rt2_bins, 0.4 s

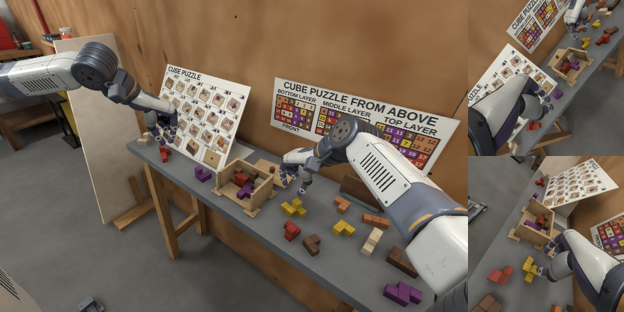R 641 -49 90, 1 0 -100, 19 98 0, 20, tips 15 23 125, 15 71 126, 6 43 74, -10 40 66, -21 39 59. L 480 250 193, 0 0 -100, -94 34 0, 0, tips 15 -37 125, 16 -57 126, 6 -43 74, -10 -40 66, -21 -39 60. Camera 198 -224 516, 62 53 -59, 65 -76 0

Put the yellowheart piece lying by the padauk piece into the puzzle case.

0 133 117 111 129 129 125 201 128 128 128 128 128 128 128 128 128 128 128 128 128 128 128 128 128 128 128 128 128 255 128 128 128 128 128 128 128 128 128 128 128 128 128 128 128
